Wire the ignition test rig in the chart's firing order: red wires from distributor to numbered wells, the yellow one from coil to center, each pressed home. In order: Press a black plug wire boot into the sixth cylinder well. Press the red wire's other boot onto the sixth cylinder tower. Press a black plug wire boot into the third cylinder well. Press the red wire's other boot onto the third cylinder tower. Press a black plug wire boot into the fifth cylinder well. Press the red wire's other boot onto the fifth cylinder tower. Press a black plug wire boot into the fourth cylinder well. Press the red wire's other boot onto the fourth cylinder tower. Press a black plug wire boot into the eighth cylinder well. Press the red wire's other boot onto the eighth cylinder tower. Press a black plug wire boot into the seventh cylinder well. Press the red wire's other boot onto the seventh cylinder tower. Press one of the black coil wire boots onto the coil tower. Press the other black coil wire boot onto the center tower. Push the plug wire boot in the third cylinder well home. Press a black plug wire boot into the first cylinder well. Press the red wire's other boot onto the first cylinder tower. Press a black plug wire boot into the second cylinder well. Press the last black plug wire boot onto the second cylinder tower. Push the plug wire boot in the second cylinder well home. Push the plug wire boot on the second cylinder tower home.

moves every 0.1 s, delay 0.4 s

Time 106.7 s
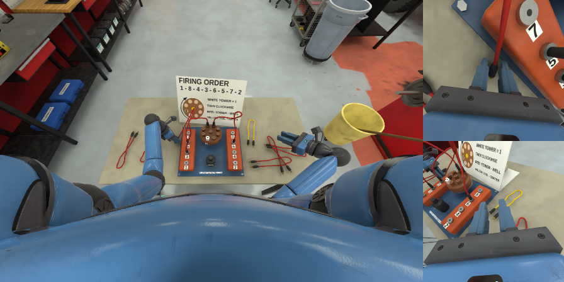C563 R585659335439544566573499568023e558656251 L444709356535594499554479419023e438651278 E500563

hold
L500498500
L500487499
L501473499
L501460500
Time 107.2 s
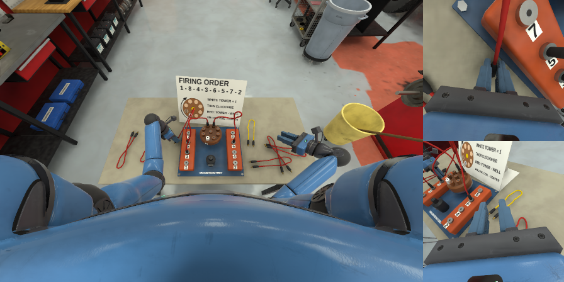C563 R585659335439544566573499568023e558656252 L444709356535594499554479419014e438651278 E500563

L501455500500500500500
L501470499
hold
L500500500
hold
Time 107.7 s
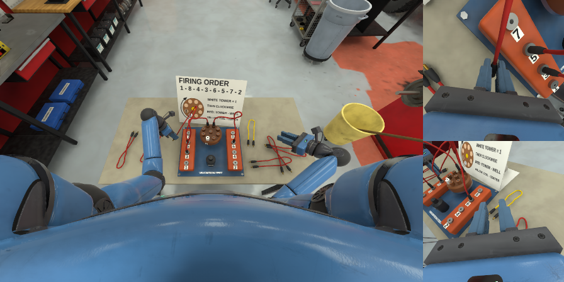C563 R585659335439544566573499568023e559656251 L444695356535594499555479419014e438651278 E500563

hold
hold
hold
hold
L495485498504499497500
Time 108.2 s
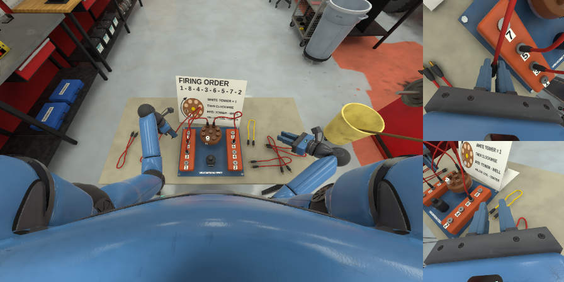C563 R585659335439544566573499568023e559656251 L445690356535594499554479419014e438651278 E500563

L489470495508498494500
L486463490513498491500
L485459485517498489500
L489457480520500489500
L495457476521502489500
L504458475521503490500
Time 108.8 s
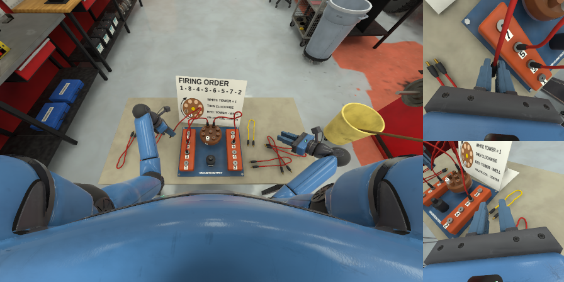C563 R585659335439544566573499568023e558656251 L442684355539592505555482418014e437652276 E500563

L513459476521504490500
L522460475520507490500
L529462474519509490500
L536465476518511488500
L541468478517512487500
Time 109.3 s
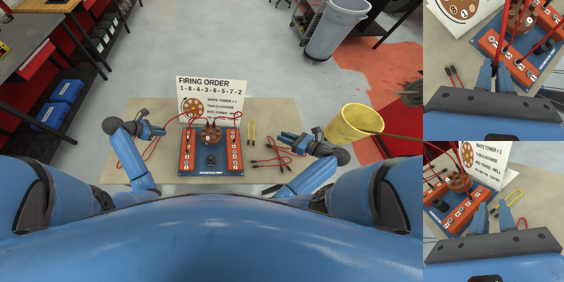C563 R585659335439544566573498568023e559656252 L438661344556575536553502415014e438655260 E500563

L546473480515512486500
L549477482513512485500
L551478485512512482500
L550479488510510481500
L548482493508507480500
